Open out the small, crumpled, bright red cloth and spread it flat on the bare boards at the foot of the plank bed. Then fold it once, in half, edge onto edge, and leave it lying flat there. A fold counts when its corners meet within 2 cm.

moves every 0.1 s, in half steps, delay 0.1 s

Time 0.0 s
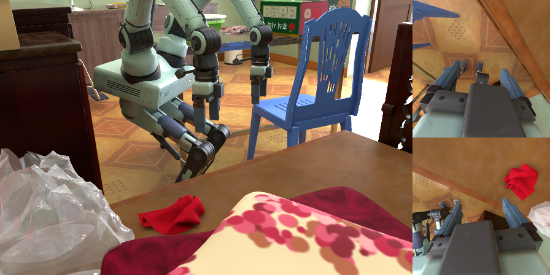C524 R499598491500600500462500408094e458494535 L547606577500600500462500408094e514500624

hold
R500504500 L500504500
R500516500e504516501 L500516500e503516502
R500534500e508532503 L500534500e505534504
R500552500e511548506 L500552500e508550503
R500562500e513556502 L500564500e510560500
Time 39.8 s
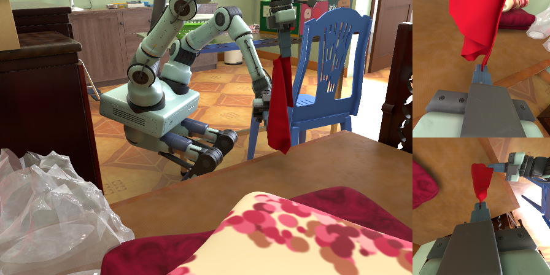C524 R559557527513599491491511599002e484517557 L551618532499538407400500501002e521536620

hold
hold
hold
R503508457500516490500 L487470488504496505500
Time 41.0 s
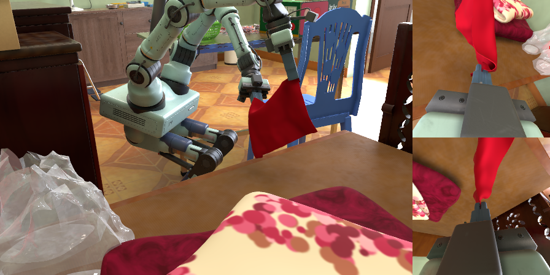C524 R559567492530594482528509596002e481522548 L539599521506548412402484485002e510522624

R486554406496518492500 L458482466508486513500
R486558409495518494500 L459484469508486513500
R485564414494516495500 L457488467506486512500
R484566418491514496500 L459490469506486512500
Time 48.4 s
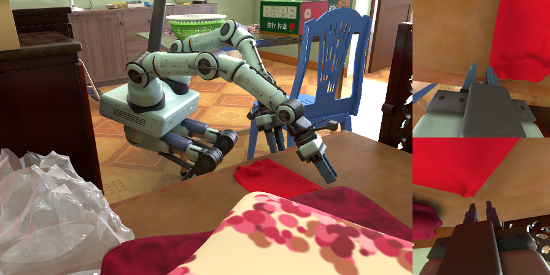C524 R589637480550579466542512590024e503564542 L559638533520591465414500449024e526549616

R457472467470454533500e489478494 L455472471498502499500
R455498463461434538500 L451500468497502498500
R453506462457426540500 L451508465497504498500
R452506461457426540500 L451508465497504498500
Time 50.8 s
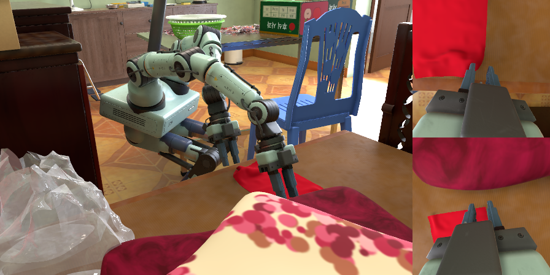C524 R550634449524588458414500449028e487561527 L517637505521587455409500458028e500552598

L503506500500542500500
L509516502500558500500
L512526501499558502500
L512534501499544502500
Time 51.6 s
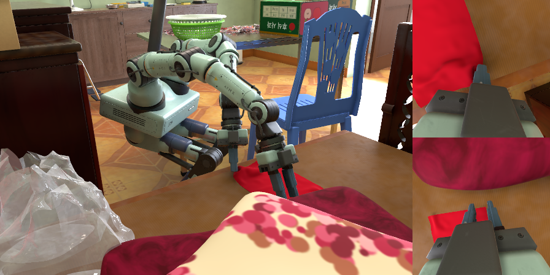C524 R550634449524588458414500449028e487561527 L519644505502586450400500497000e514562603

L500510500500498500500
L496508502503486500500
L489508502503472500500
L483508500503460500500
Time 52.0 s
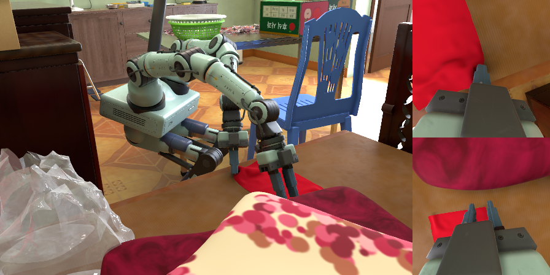C524 R550634449524588458414500449028e487561527 L519645505502586449400500495000e514562602

L480508500502456501500
L480508500502456501500
L482508501502456501500e441492475
L480508500500456500500e442500474
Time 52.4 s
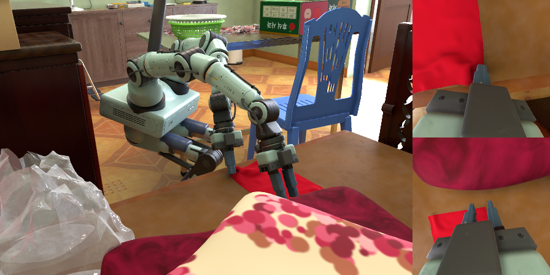C524 R550634449524588458414500449028e487561527 L517645505514586452404500472000e504558598

L483508500500456500500
L487508500500468500500
L492504501502484501528
L496486502
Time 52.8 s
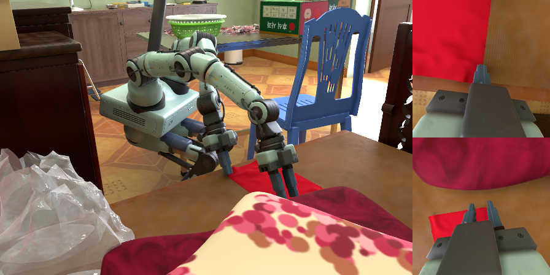C524 R550634449524588458414500449028e487561527 L514645505525586456414500450000e495557595

L499464504502500501500
L510448517500512500500
L515448526500524500500
L515468526500522500500
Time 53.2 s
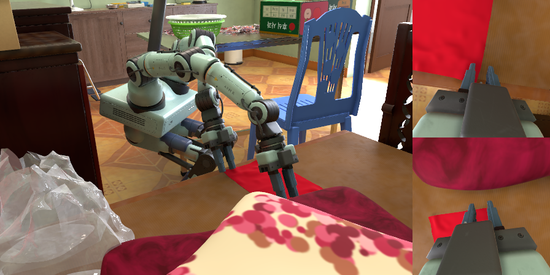C524 R550634449524588458414500449028e487561527 L514641505525587457414500450028e495553596

L508484516
L501496506
hold
hold
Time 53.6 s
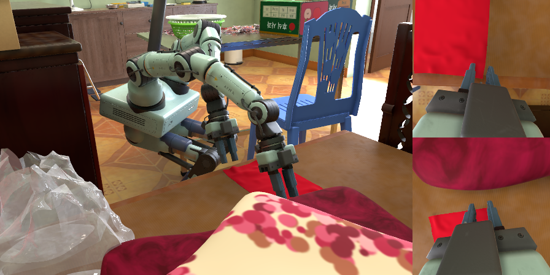C524 R550634449524588458414500449028e487561527 L516637509521587455409500458028e500547600

R493528512506502505500 L500518500500502500500
R486556522512504507500 L503536500
R486568522512504507500 L504548501
R492556511 L503544500
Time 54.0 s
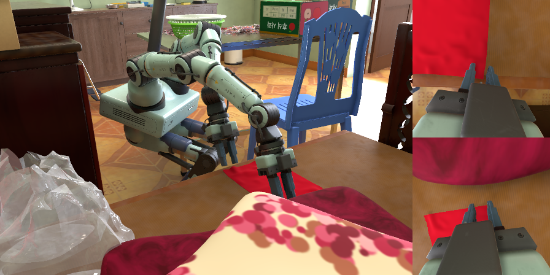C524 R548640452522590462413500450028e487563527 L516640509520587454409500459028e500549599

R499536504 L500536500
R500526500 L500526500
R500516500
hold
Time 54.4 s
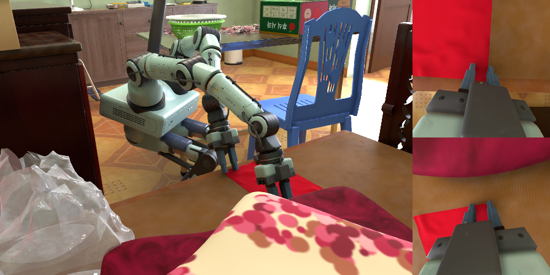C524 R548645452521591463413500451028e488567526 L516645509520586454409500459028e500553598

hold
R499510502502500501490 L500510503503500500490
R499510502502500501490 L500510503503500500490
R497510500499500502490 L499510502502500501491
R497510500499500502491 L499510502502500501491
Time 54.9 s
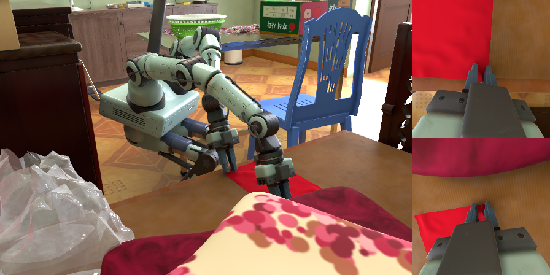C524 R548645453521591463413501451018e488568526 L516645509521586454409500459018e500553598

R496510499500500503495 L499510502502500501495
R496510499502500501495 L499510502502500501495
L500510503
R497510500
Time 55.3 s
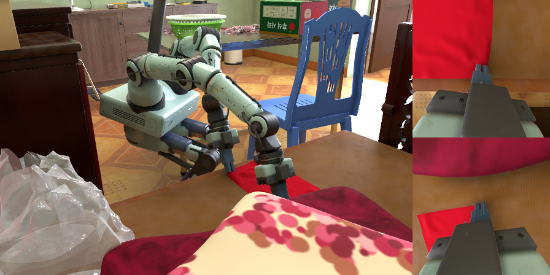C524 R548645453521590463413501451003e488567526 L516645509520586454409500459003e500553598

hold
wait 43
R510482507504498498500 L511482508496500499500
R521454516508498493500 L526456515491500498500
R542430527507496488500 L545430524491498498500
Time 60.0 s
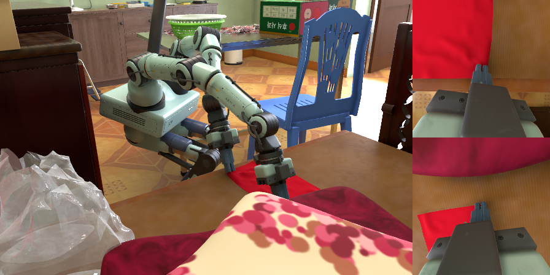C524 R548645453522591464413501451003e488567526 L516645509520586454409499459003e500552598

R558422536504496485500 L557424531493498500500
R576438545501496486500 L573438540496496502500
R585456550498496486500 L582458547500496503500
R590486550494496485500 L585486550505496504500
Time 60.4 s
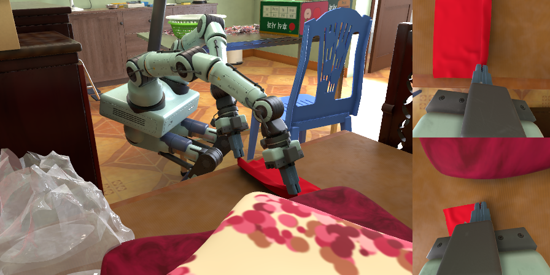C524 R557633458530590467414509449003e489560528 L525633514521584450409498458003e505542605

R585512547491498486500 L582512547509494502500
R574534541492498487500 L570534540512494501500
R559546535494498485500 L557546533512496501500
R543554525496496485500 L542556524510498500500
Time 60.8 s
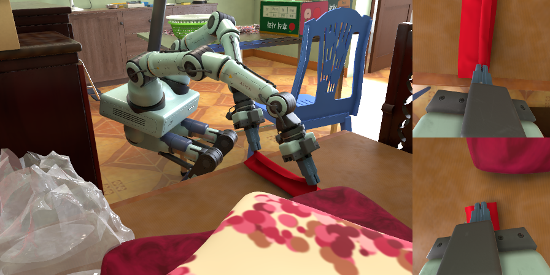C524 R572634466537585464416514447003e495562533 L540633522522586454411498455003e515542610

R531556519500496487521 L531556519507498500521
R519538512502498491500 L516540509
R511514506 L511522506
R514496508496500495500 L512506507
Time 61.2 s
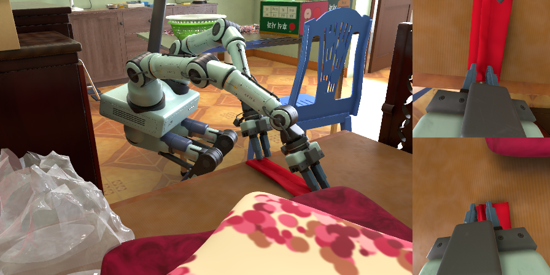C524 R578643470544582464418520446024e497568534 L546642525522588458411500454024e518548610

R522494514493500492500 L523502513
R528496519490500493500 L531502519
R532500521489500494500 L533502520
R534500521497498490500 L533502520
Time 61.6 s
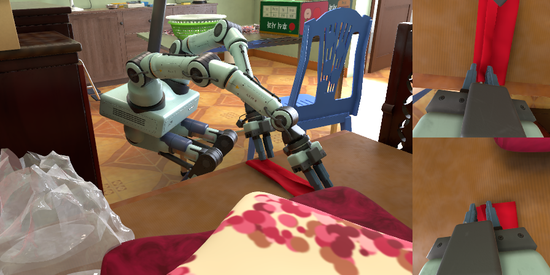C524 R582642472547579461419521445024e498567536 L549643527522588458411500454024e520549611

R533498523502496487500 L534498521
R526478515 L528482516
R516460509498500499500 L517460510
R498434499498502509500 L497434498
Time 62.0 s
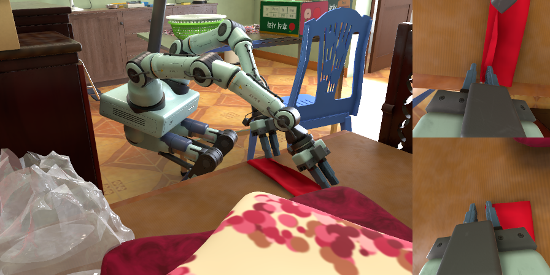C524 R587641475552576461421525444024e500567537 L555643530522588458411500454024e524549614

R477418487499504514540 L480416493500500500540
R443414477506504519540 L471422505502500501540
R412420471510502523539e452424474 L467438527503500502539
R393426466513502525500 L469452544
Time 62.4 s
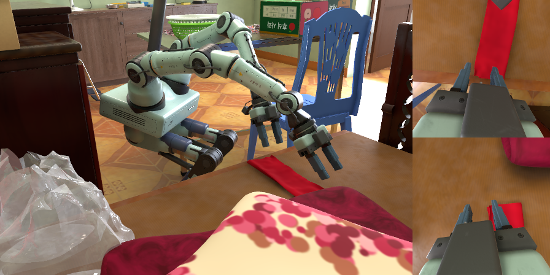C524 R582627473545580461418519445070e496555537 L552629531522588458411500454070e522539619

R384430465515502526500 L467458550503500502500
R383430466515502526500 L469458551504500501500
R389434468513502525500 L468460549
R421452478510500517500 L477472533503500502500
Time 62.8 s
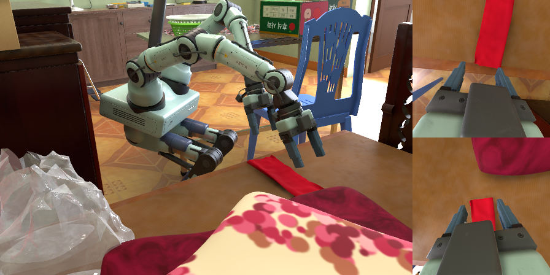C524 R565616468533588467416512447070e489547533 L548622538521589460411500454070e520531624

L488486519
hold
hold
hold
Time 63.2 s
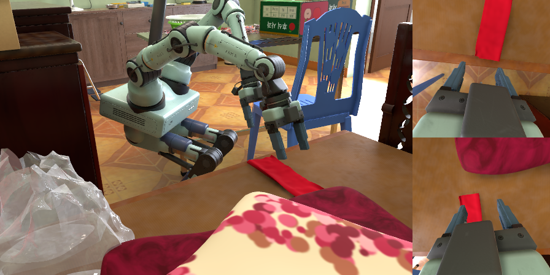C524 R555610466527592471415508448070e485543532 L545619543520590461411500454070e519526628

R526528505492498497460 L511520488500500500460
R554554511485494494460 L521540478503500500460
R577578518479492492463 L527558471503500500460
R580580518477492490500 L529560469502500501485
